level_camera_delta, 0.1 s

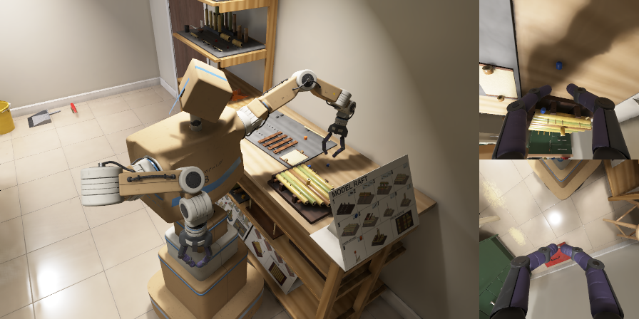R -126 838 593, -7 100 -3, 100 7 3, 3, tips 0 -10 146, 0 10 146. L 449 930 1289, -22 93 -31, 82 0 -57, 24, tips 0 20 146, 0 -20 147. Base. Camera 1010, 0 60 80, 100 -1 0

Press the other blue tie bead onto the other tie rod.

R500500500500500500499t500500500i500500500 L501522501500499499501t500500500i500500500 B500500500
